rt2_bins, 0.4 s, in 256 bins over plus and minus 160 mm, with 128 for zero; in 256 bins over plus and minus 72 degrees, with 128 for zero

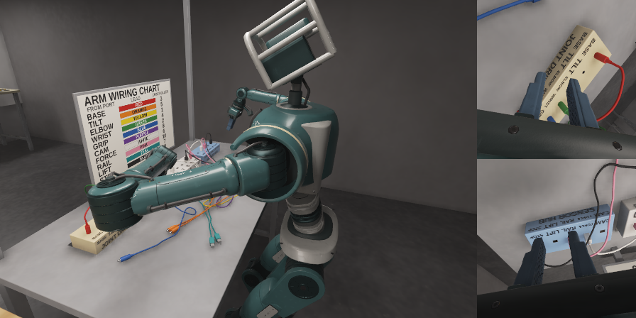R 446 -581 193, 35 0 -94, 0 100 0, 30. L 473 200 121, 48 23 -85, 76 38 53, 28. Base. Camera -63 753 598, 30 -87 -39, -94 -33 3

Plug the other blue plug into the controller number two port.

0 128 128 128 128 128 128 186 107 155 124 154 155 92 191 128 128 128
